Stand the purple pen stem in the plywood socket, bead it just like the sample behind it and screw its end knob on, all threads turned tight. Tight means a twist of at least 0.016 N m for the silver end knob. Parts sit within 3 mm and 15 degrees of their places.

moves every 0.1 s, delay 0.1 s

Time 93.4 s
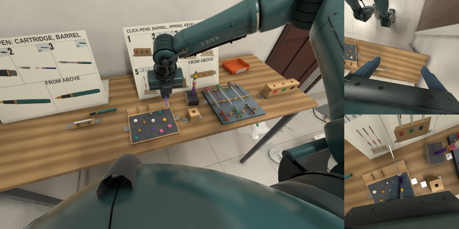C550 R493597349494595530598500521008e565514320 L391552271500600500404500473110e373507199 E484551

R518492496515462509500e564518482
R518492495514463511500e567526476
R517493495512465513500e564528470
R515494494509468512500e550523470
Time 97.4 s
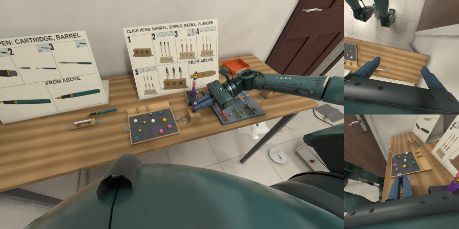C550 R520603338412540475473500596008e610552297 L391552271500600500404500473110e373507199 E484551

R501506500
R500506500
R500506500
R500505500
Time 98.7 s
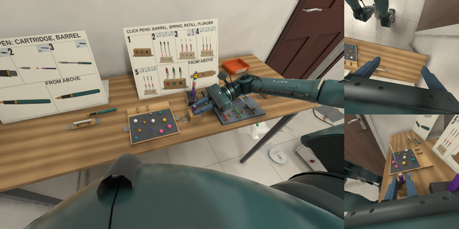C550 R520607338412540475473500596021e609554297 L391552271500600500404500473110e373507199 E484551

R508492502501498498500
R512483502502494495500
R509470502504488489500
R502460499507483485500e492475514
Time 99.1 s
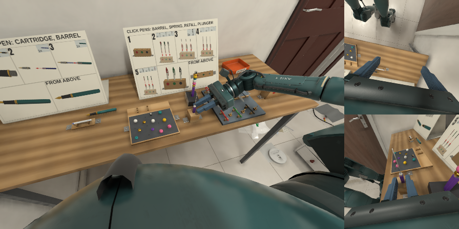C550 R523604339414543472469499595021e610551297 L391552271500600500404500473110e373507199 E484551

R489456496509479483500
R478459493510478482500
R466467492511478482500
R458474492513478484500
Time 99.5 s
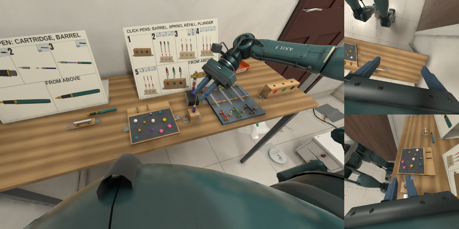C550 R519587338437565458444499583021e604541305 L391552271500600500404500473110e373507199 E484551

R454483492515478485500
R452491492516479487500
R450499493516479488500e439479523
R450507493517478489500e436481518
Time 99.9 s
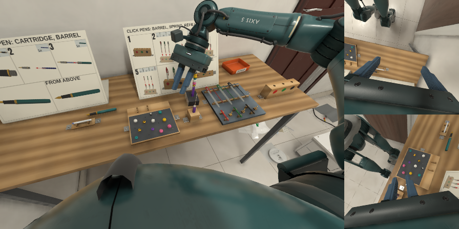C550 R501579334468585459421500561021e583532319 L391552271500600500404500473110e373506199 E484551

R452516493518478491500e439487512
R457527495519479493500
R463537497520479494500
R470544498519480496500
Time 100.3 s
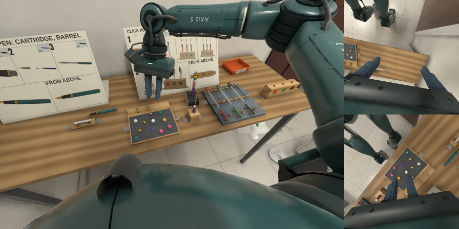C550 R481585332492597476406500533021e558527325 L391552271500600500404500473110e373507199 E484551

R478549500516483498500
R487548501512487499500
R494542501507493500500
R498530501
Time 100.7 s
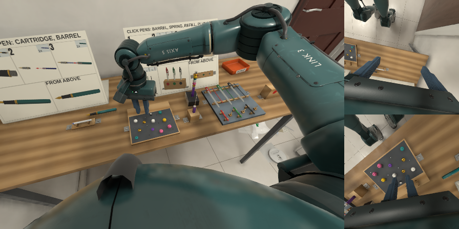C550 R471604332500600498400500509021e544532325 L391552271500600500404500473110e373507199 E484551

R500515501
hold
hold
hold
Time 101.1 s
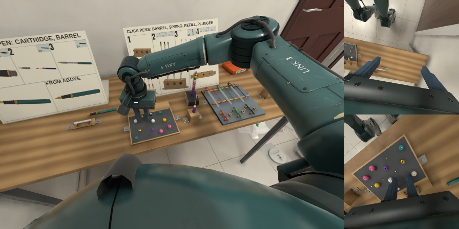C550 R471612332500600500400500507021e542536325 L391552271500600500404500473110e373507199 E484551

hold
R499500503500493500500
R497499506500485500500
R496499508500481500500
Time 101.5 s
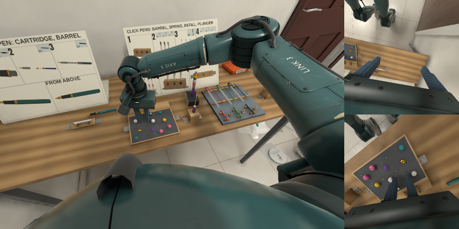C550 R470612333500600501400500504021e542536325 L391552271500600500404500473110e373507199 E484551

R497499509500481500500
R497499509500481500500
R497499508500481500500
R496499508500481500500
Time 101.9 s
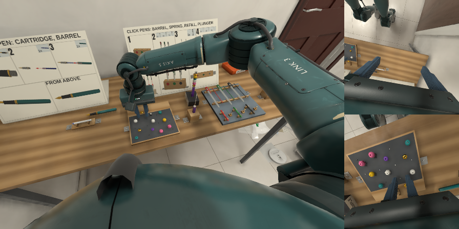C550 R469612336500600500403500476021e541537325 L391552271500600500404500473110e373507199 E484551

R496500508500482500500
R496500508500482500500
R497499509500481500500
R497500509500481500500
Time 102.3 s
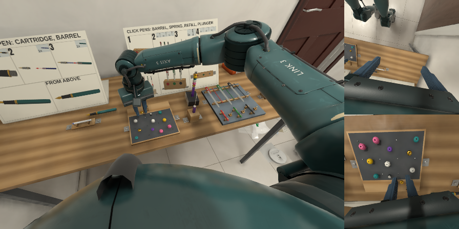C550 R467612340500600500413500451021e539538325 L391552271500600500404500473110e373507199 E484551

R497501508500481500500
R496502508500481500500
R497503507500483500500
R498502504500489500500
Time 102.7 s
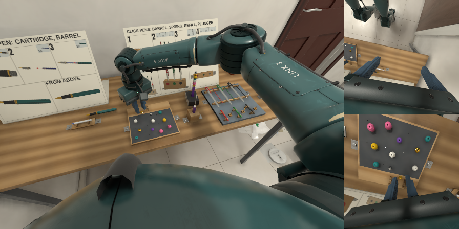C550 R466612343500600500430499429021e537539324 L391552271500600500404500473110e373507199 E484551

hold
hold
R500500500
R500501500
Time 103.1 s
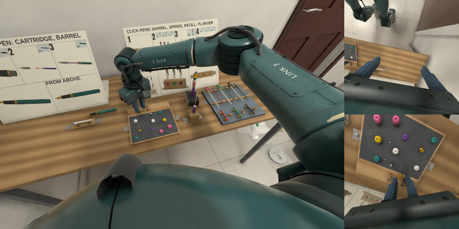C550 R466612344500600499437499422021e536540324 L391552271500600500404500473110e373507199 E484551

R501507502
R501514503
R501516502
R501512501
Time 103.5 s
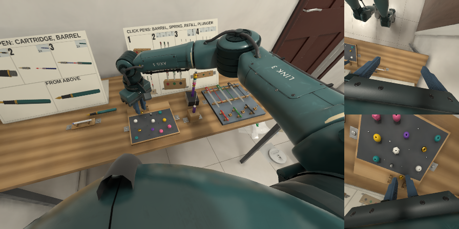C550 R466616345500600500437499422021e536542324 L391552271500600500404500473110e373507199 E484551

R501506500
R500502500
hold
hold
R500500500500500500478
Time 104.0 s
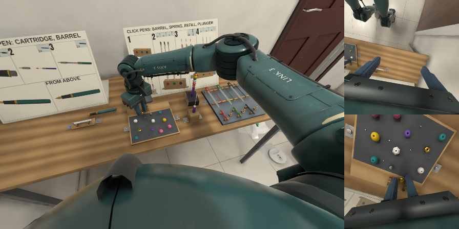C550 R466618345500600500437500422021e535544324 L391552271500600500404500473110e373507199 E484551

hold
hold
hold
hold
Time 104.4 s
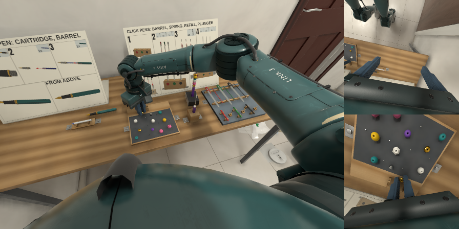C550 R466618345500600500437500422011e535544324 L391552271500600500404500473110e373507199 E484551

hold
R500497500
R504482500e505485502
R509466499500502500500
R516462498500508500500
R522466497500514500500
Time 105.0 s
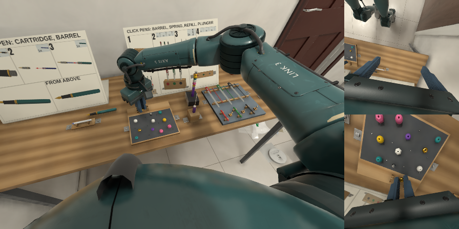C550 R468611345500600500436500423011e538538324 L391552271500600500404500473110e373507199 E484551

R527470497500518499500
R529473497500519499500
R531476497499520500500
R533478497499520500500
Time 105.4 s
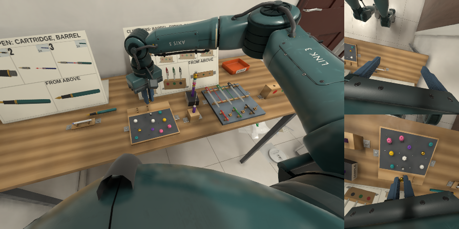C550 R478598344500600501420500440011e550530325 L391552271500600500404500473110e373507199 E484551

R533480497500520500500
R533480496500519499500
R534481496499519499500
R534483496499519500500
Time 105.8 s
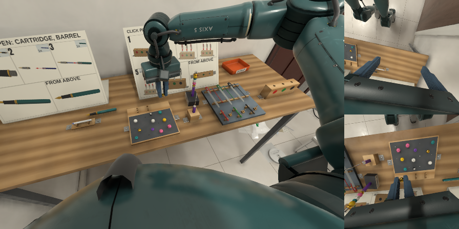C550 R492589342500600501406500465011e564524323 L391552271500600500404500473110e373507199 E484551

R535485496500520500500
R535485497500519500500e533490487
R537486497500517500500
R536489496500514500500
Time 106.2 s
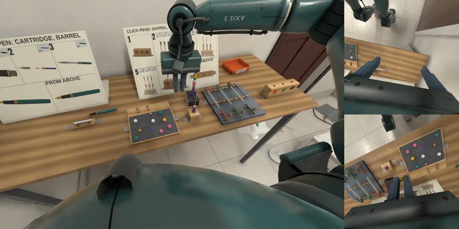C550 R507582340500600500400500493011e579521319 L391552271500600500404500473110e373507199 E484551

R531495496499509499500
R522500498
R511502499
R504502500
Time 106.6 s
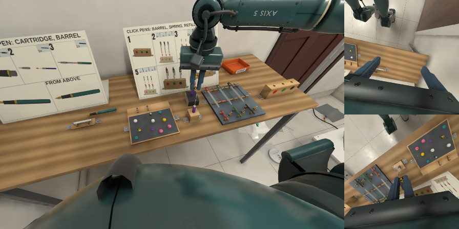C550 R519579339500600500400500507011e590521313 L391552271500600500404500473110e373507199 E484551

hold
hold
hold
R500502499
R501505499
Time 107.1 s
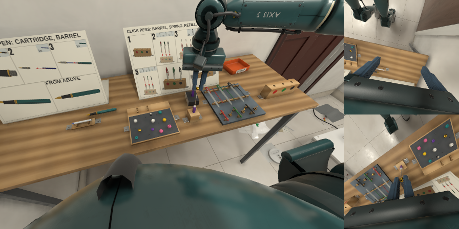C550 R520580339500600500400500507011e591521313 L391552271500600500404500473110e373507199 E484551

R501506499
R501506500
R500505500
R500505500
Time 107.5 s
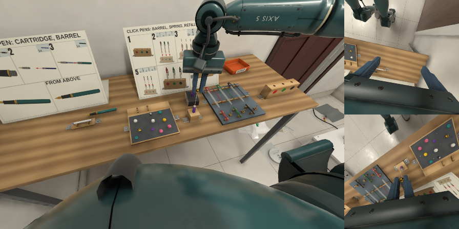C550 R521582339500600500400500507011e591522313 L391552271500600500404500473110e373507199 E484551

R500504500
R500504500
R501503500
R501502500
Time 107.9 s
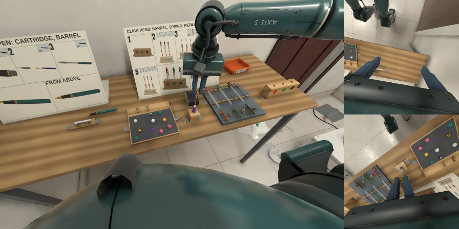C550 R521584339500600500400500507011e591523313 L391552271500600500404500473110e373507199 E484551

R500502500
R500503500
R500504500
R500504500
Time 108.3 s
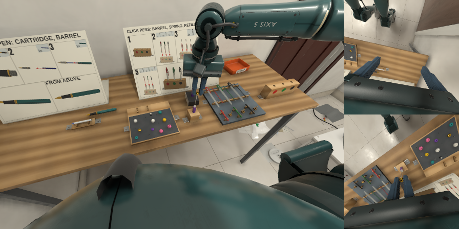C550 R521585339500600500400500507011e591523313 L391552271500600500404500473110e373507199 E484551

R500505500
R500506500
R501506500
R501506500
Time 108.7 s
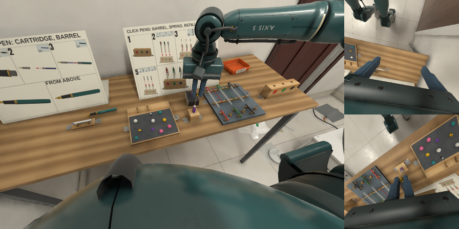C550 R521587339500600500400500507011e591524313 L391552271500600500404500473110e373507199 E484551

R500506500
R500506500
R500505500
R500505500
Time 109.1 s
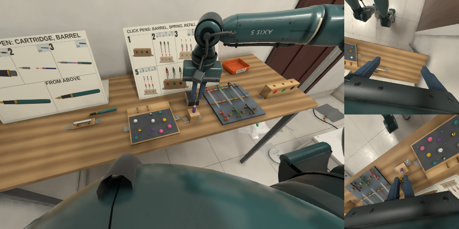C550 R521589339500600500400500507011e591525313 L391552271500600500404500473110e373507199 E484551

R500505501
R499505501
R499505500
R499506499
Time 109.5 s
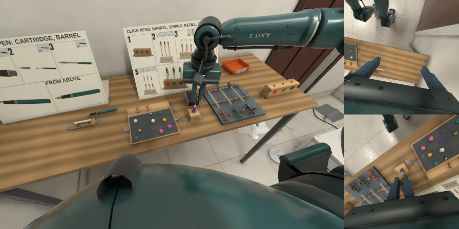C550 R521592339500600500400500507011e591526314 L391552271500600500404500473110e373507199 E484551

R499506499
R499506499
R500505500e499498500
R501506500
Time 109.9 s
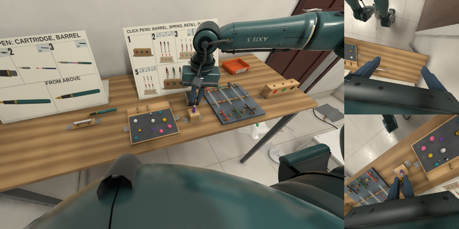C550 R521594338500600500400500507011e591527314 L391552271500600500404500473110e373507199 E484551

R500506500
R500506500
R500506500
R501506500
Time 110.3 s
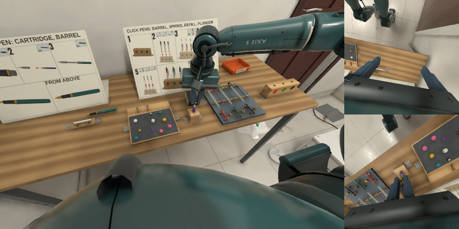C550 R521596338500600500400500507011e590527314 L391552271500600500404500473110e373507199 E484551

R501506500
R500505500
R500505500
R500506500
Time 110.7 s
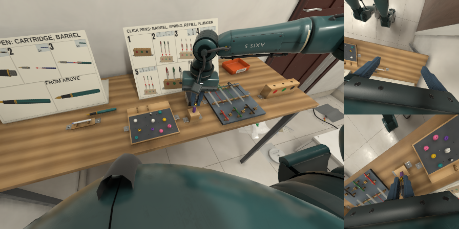C550 R521599338500600500400500507011e590528314 L391552271500600500404500473110e373507199 E484551

hold
hold
hold
R500500500501500500515
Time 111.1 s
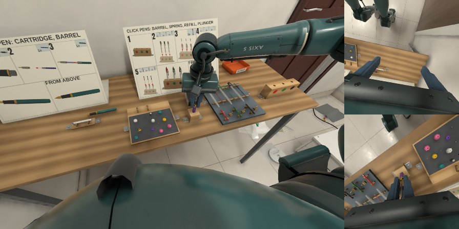C550 R521600338500600500400500507011e590528315 L391552271500600500404500473110e373507199 E484551

R500500500500500500512
R500500499500500500500
hold
R500497500
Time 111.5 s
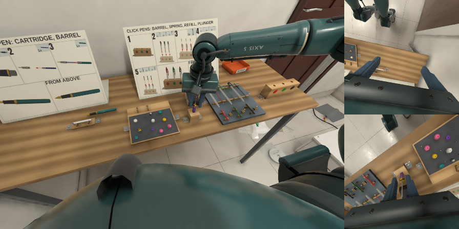C550 R521600338500600500400500507023e590528315 L391552271500600500404500473110e373507199 E484551

R501482501
R501466501
R498457499
R493458496
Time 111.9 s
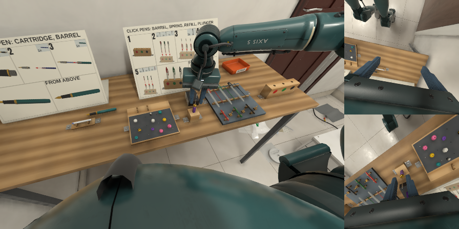C550 R521593339500600500400500507023e591526314 L391552271500600500404500473110e373507199 E484551

R484470491e490483502
R475485486
R466502481
R461516478
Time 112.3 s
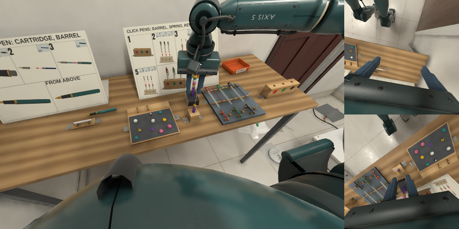C550 R515581335500600500400500507023e587520315 L391552271500600500404500473110e373507199 E484551

R462526478
R465530481
R469535482e467509511
R472538484e469514510
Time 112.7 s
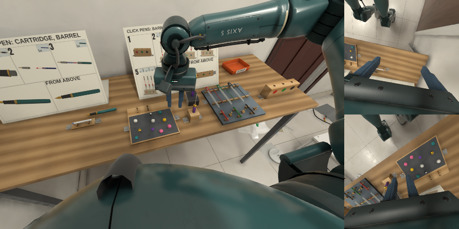C550 R499590326501600500400501507023e573522321 L391552271500600500404500473110e373507199 E484551

R478538488e474517508
R483537491
R490531495
R495522498
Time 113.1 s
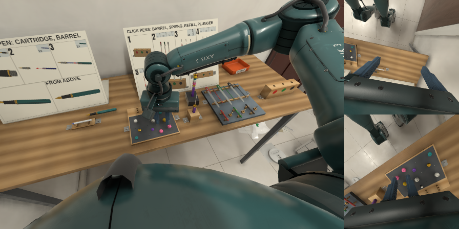C550 R490606321501600500400501507023e561529324 L391552271500600500404500473110e373507199 E484551

R499512499
hold
R500500500
hold
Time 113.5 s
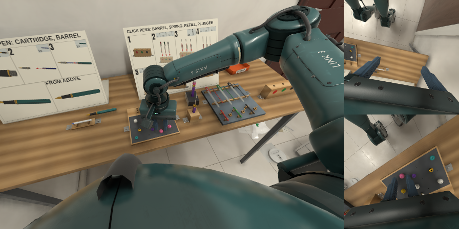C550 R488612320500600500400500507023e559532325 L391552271500600500404500473110e373507199 E484551

R500501500
R500507500
R499513500
R499515500
R500512500
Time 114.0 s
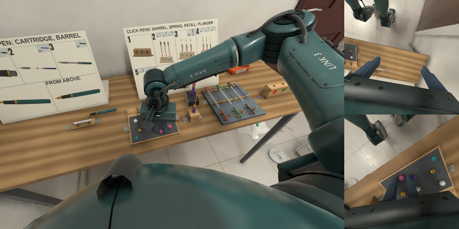C550 R488616320500600500400500507023e558534325 L391552271500600500404500473110e373507199 E484551

R501506500
R500502500
hold
hold
R500500500500501500476
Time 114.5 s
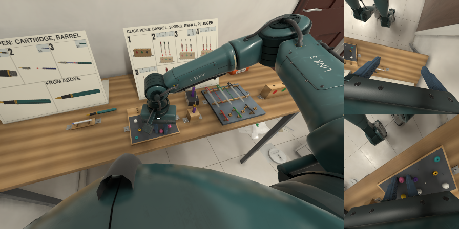C550 R488618321500600500400500507023e558536325 L391552271500600500404500473110e373507199 E484551

hold
R500500500500500500500
hold
hold
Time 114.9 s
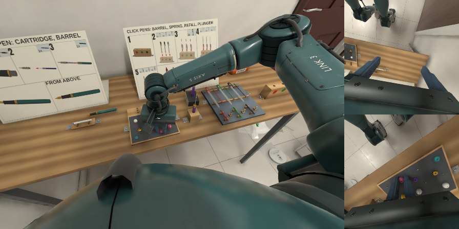C550 R488618321500600500400500507013e558536325 L391552271500600500404500473110e373507199 E484551

hold
R503491501
R507474503
R514461508
R522457514
